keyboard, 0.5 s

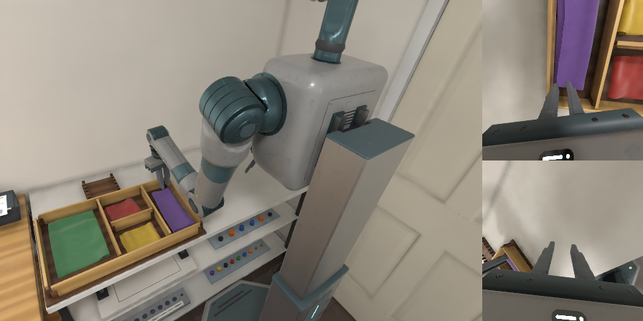R 96 727 1021, -37 93 8, 90 38 -21, 40. L -250 794 923, 5 100 6, -65 8 -76, 19. Base. Camera 855, 7 56 83, 99 -12 0

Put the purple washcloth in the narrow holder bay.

L> a1 r15 s3 k1 e3 j1
